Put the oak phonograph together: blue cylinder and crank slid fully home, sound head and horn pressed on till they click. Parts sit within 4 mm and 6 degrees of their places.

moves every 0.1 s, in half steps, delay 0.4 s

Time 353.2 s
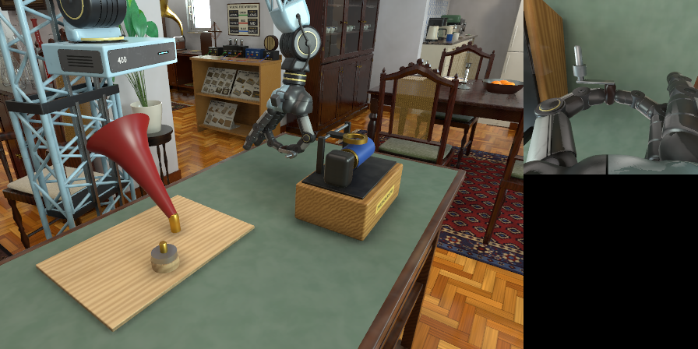C525 R514585475486598486416496554011t500480657i530601674m500515659r470608670e468413484

R573516581501496493500
R584520562501498487500
R593522543501502484500e544560532
R600524520502504480500e539560522
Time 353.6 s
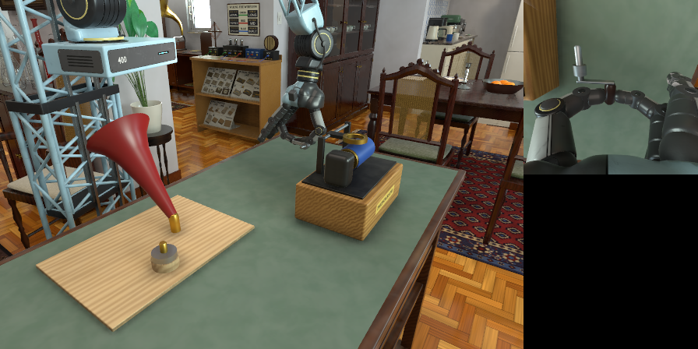C525 R526586498485598485413494549011t500480657i530601674m500515659r470608670e476418495

R602526500503506476500
R600528482503508473500
R594526466501508472500
R577522464501506474500
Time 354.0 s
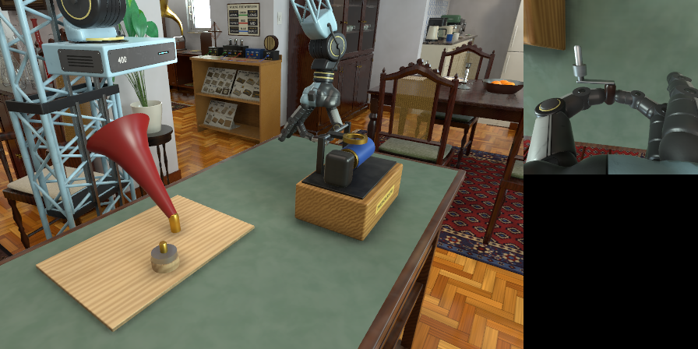C525 R543590512491598485413500548011t500480657i530601674m500515659r470608670e483426503

R558516471502506480500
R533510478501504487500
R515504489500502492500
R503500497500500494500
